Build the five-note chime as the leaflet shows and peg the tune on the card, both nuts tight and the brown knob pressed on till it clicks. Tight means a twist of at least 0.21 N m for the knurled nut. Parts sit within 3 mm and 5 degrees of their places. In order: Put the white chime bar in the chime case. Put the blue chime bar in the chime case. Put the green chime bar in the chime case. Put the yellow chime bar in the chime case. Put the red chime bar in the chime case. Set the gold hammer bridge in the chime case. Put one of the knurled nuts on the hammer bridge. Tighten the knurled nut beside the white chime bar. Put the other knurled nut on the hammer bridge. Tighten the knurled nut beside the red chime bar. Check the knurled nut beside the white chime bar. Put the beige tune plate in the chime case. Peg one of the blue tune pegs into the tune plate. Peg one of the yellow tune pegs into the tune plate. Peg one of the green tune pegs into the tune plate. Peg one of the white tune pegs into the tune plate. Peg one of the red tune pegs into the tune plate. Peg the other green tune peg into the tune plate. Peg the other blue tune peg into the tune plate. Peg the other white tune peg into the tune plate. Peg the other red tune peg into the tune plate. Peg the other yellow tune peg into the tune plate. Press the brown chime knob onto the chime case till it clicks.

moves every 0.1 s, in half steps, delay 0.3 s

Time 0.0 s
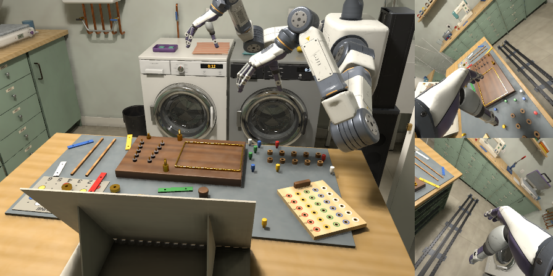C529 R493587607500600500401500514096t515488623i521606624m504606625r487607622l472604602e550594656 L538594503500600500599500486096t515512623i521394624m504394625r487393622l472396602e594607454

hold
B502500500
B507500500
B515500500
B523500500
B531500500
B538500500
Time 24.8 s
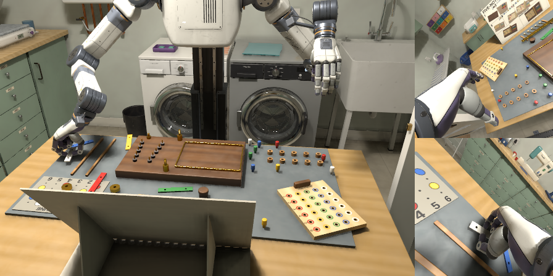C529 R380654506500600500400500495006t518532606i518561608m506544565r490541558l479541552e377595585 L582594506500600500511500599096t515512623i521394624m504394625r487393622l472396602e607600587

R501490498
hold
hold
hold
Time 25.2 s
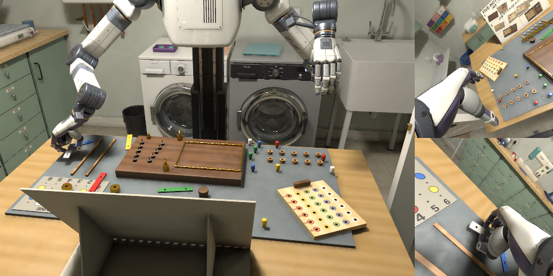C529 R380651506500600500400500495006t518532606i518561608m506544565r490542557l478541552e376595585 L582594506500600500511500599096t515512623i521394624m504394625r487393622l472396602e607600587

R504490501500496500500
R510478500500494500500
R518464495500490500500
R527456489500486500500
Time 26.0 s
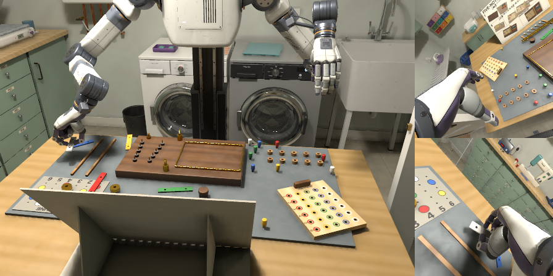C529 R383644505500600500401500488006t518532606i518561608m506544565r490542557l478541552e375593584 L582594506500600500511500599096t515512623i521394624m504394625r487393622l472396602e607600587

R556494486501464498500
R558498487500464500500t499501499i501495497
R556500486500464500500
R557500484500462500500
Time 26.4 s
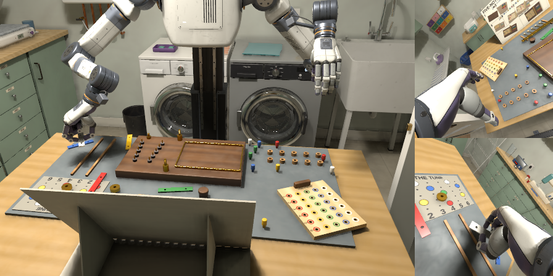C529 R395638501500600500407500463006t518532606i518561608m506544565r490542557l478541552e374592581 L582594506500600500511500599096t515512623i521394624m504394625r487393622l472396602e607600587

R555500485498464499500
R555500485498464499500
R555500485500464500500
R556498486500464500500e504498483
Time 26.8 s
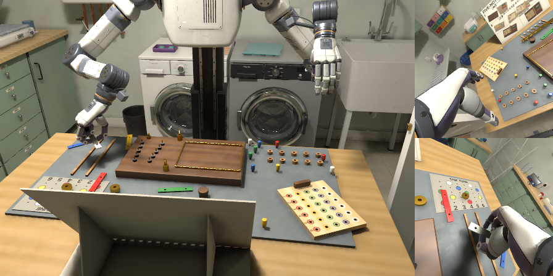C529 R405638498499600501418500443006t518531606i518560607m506544565r490542557l478541552e376593579 L582594506500600500511500599096t515512623i521394624m504394625r487393622l472396602e607600587

R558500487501462498500e503496482
R556500486500462497500
R556500486498464499500
R557498484500464500500
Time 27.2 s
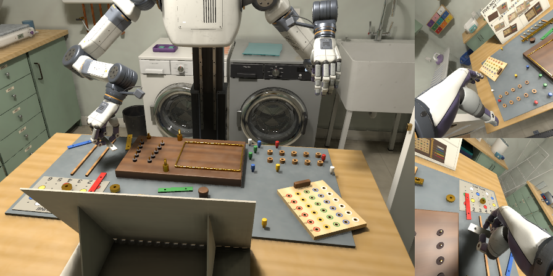C529 R418638495499600500438500422006t517531606i518560607m506544565r490542557l478541552e377593577 L582594506500600500511500599096t515512623i521394624m504394625r487393622l472396602e607600587

R559500482500464500500
R556506483500464500500
R556514486498468499500
R551522489500472497500
